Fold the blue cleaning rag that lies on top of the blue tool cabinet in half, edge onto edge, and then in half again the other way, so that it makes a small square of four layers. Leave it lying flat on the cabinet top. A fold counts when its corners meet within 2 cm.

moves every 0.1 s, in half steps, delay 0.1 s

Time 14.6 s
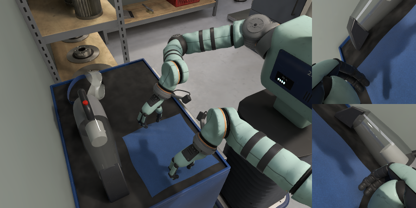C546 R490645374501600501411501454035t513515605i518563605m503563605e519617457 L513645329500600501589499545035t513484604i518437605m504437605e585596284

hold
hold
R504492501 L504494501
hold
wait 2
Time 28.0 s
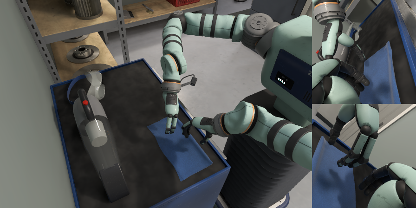C546 R505639364491599486499486401038t513514604i518564605m503564605e518598465 L524639354484599500580513442038t513486605i518436606m504436605e590573284

R495514461517452496500 L477510525495548485500
R499514467514458496500 L487512523498542487500
R501510474511468497500 L495512517499532489500
R502506483507480498500 L498508511498522493500
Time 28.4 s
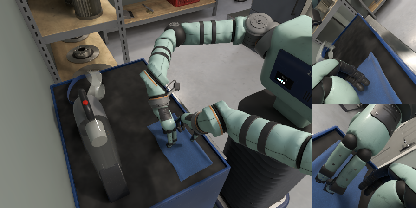C546 R503643355499600497535497406038t513514604i518564605m503564605e514601447 L519642360496600500556502417038t513486605i518436606m504436605e582576291

R502504491503488500500 L501504508500514497500
hold
hold
R501496501501500501500
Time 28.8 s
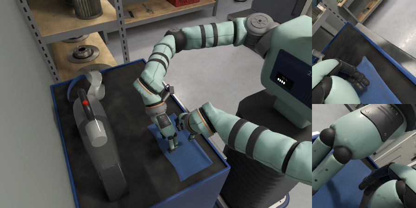C546 R503644353500600500545500411038t513514604i518564605m503564605e514602441 L519644362500600500546500411038t513486605i518436606m504436605e580582293

hold
R503498500 L503498500
R504500501 L504500501499500499500
R503510505 L503512505
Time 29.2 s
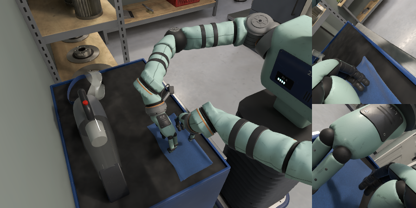C546 R503644353500600501546501411038t513514604i518564605m503564605e514602441 L519644362500600500546500411038t513486605i518436606m504436605e580582293

R502522510 L502524510
R502526507 L502526507
R501522501 L501522501
R503518500 L503512500
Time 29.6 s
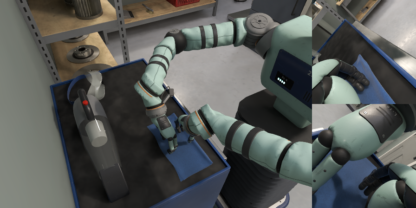C546 R503649354500600500545501411038t513514604i518564605m503564605e515604442 L519649363500600499546499411038t513486605i518436606m504436605e579584294

R503512500
R501512501
R501510501 L503502500
R501508501 Li500500499
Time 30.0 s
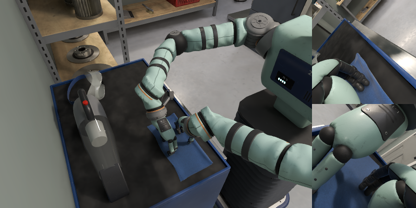C546 R503651354499600500545500411037t512514604i518563605m503563605e515606442 L519650363500600499546499411038t513486605i517436606m504436605e578586294

R501506501t501501500i500501501 L501504499
hold
Rm501502501 Li501500500
hold
Ri501501500
hold
Rm500502501
Rt500503500i500498500m500499501 Lt500497500i500502501m500502501
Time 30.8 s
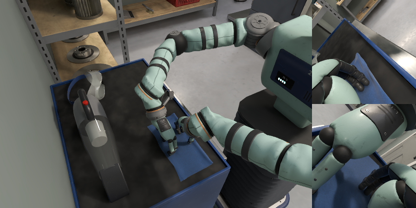C546 R503651354500600500545500411037t513514604i518564605m504564605e515606442 L519650363500600499546499411038t513486605i518436605m504436605e578586294

Rt500505500i500495500m500496500 Lt500495500i500504501m500504501
Lm500505500
R501504501t500504500i500495500m500496500 Lt500495500i500506500m500505500
Rt500504500i500495500m500496500 Lt500495500i500507500m500506500
R501506501t500504500i500495500m500496500 Lt500495500
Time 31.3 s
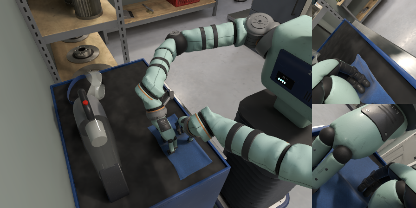C546 R503651354500600500545500411029t513518604i518559605m504560605e515606442 L519650363500600500546500411029t513481605i518440606m504441605e578586294

Rt500504500i500495500m500496501 Lt500495500i500506500m500505500
Rt500504500i500495500m499496501 Lt500495500i500507500m500505500
Rt500505500i500495500m499496500 Lt500495500i500506500m500505500
Rt500505500i500495500m500495500 Lt500494500i500507500m500505500
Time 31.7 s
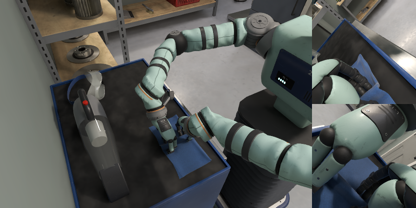C546 R503651354500600500545500411020t512522605i518554605m503554605e515606442 L519650363500600500546500411017t513476605i518447606m504447605e578586294

Rt500505500i500495500m500496500 Lt500494500i500507500m500505500
Rt500505500i500495500m500496500 Lt500494500i500507500m500505500
Rt500505500i500495500m500496500 Lt500494499i500507499m500505499
Rt500505500i500495500m500496501 Lt500493499i500507498m500505499
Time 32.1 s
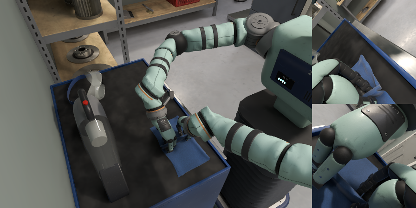C546 R503651354499600500545500411010t512527605i518548605m503549605e515606442 L519650363500600500546500411004t513470605i518455606m504453606e578586294

Rt500505500i500495500m500496501 L503502500t500493499i500507498m500505500
R500506500t500505500i500495500m500496501 Lt500498499i500502499m500505500
Rt500506500i500494499m500495500 L501504499m500506500
Rt500503499i500494498m500495500 Lm500506499
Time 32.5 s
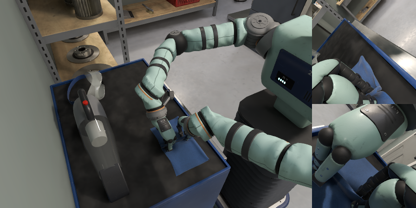C546 R503650354499600500545500411002t513530605i518544606m503544606e515606442 L519650363500600499546499411002t512471606i518457606m504457606e578586294

R501506501t500502499m500494500 Lt501490498i499505499m500501499
Rt500508498m500498499 L501504499500500500500t501485496i499507497m500501498
Rt500513496i499493497m500498498 Lt501482495i499509497m500502498
Rt501518495i498491497m501498498
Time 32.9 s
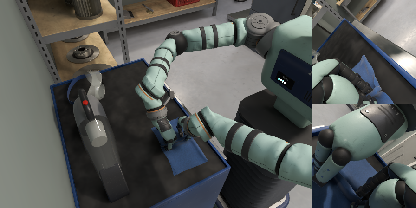C546 R504650354499600500545501411000t513529606i518542605m503541606e515606442 L519650363500600499546499411001t512471605i518458606m504457606e578586294

R499504501
R500504500t501516495
Rm500496498
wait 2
R500498500 L503498500
R503490500 L501490499
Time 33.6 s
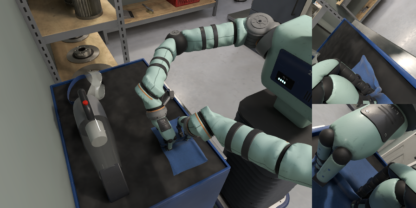C546 R503650354499600500545501411000t513530606i517543606m504542605e515606442 L519650363500600499546499411000t512471606i518459605m503457606e578586294

R503478500 L501478499
R504468501 L503468500
R506468502 L504468501t502483495m500504498
R504474501 L504474501
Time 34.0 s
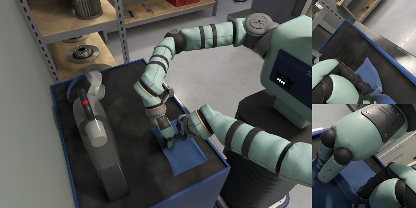C546 R503647354499600501545501411000t513531605i517543606m504542605e514604442 L518647363500600499546499411000t512471606i518459605m503457606e579583294

R503484500 L503486500
Li498509496m501505498
Lt502483494
L503498500
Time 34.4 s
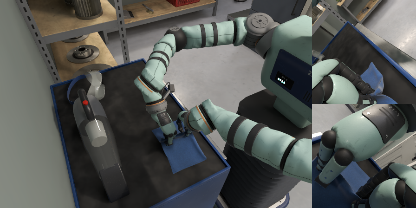C546 R503644354499600501545501411000t513531605i517543606m504542605e514602442 L518643363500600499546499411000t512470606i518458605m503457606e579582294

Li499510496
hold
R504494501 L503494500
R501480501 L501480501
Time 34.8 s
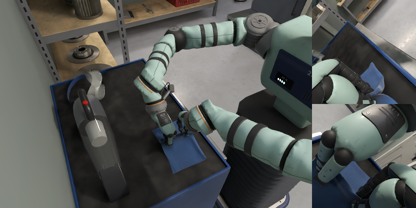C546 R503644354500600501545501411000t513531605i517543606m504542605e514602442 L518644363500600499546499411000t512470606i518458606m504457606e579582294

R499462504 L500462506
R494444519 L494444519
R488430532 L488432532
R479434545 L480434547e479472545
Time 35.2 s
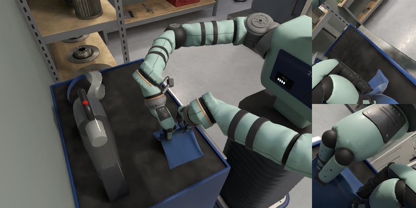C546 R502636356499600500545501411000t513531605i517543606m504542605e514598444 L517636365500600499546499411000t512470606i518458605m504457606e579578295

R473442554501498499500 L475442555e476476554
R471452560 L474454560e474484560
R471462557 L474462560e474490562
R478476542500500500500 L481474545
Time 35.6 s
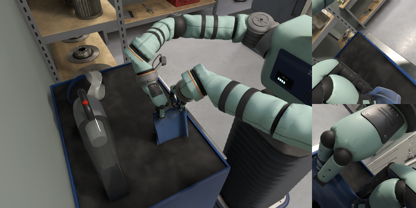C546 R497624367500600501546501411000t513531605i517543606m504542605e515591451 L512624376500600499546499411000t512470606i518458605m504457606e574572306

R487482526 L489482528
R496490510
L503496500
hold
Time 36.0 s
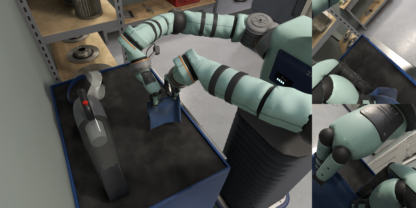C546 R493620375500600500546500411000t513531605i517543606m504542605e515590455 L508620383500600499546499411000t512470606i518458605m504457606e572571314

hold
R503496500
hold
hold
